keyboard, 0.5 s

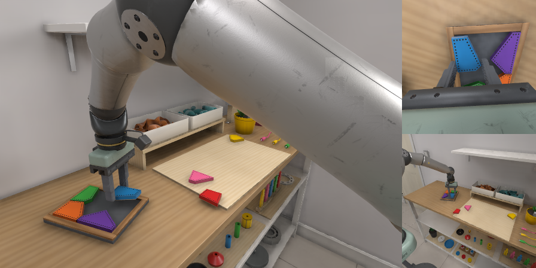R -197 351 502, 0 100 0, -27 0 -96, 47. Base. Camera 401, 1 36 93, 100 -3 0

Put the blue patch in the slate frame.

> f9 e2 x3
